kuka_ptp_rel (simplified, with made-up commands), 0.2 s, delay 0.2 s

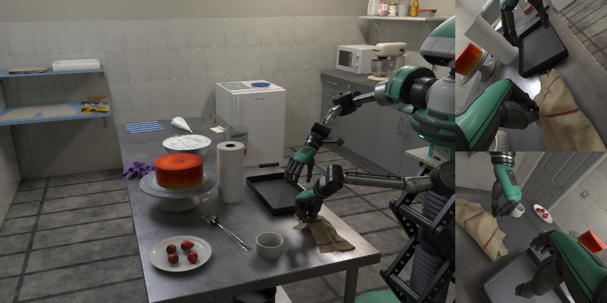R joints 44 63 -60 112 45 -42 31, 503 -189 961, 16 7 -98, 89 41 17, 80, tips 14 -1 125, 21 94 125, 4 94 126, -13 94 122, -28 96 107. L joints 53 8 -44 55 66 -68 -53, 567 -8 908, 1 0 -100, -22 98 0, 0, tips 15 -39 125, 22 -50 126, 4 -47 126, -12 -47 122, -28 -49 109. Torso joints 355. Base. Camera 1228 1047 1594, -31 -89 -34, -94 33 -1

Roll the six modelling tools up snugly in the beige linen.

L: PTP_REL {A1 -1.59, A2 2.44, A3 -0.11, A4 6.96, A5 -1.38, A6 -0.72, A7 3.45}
L: GRIP(0.1)
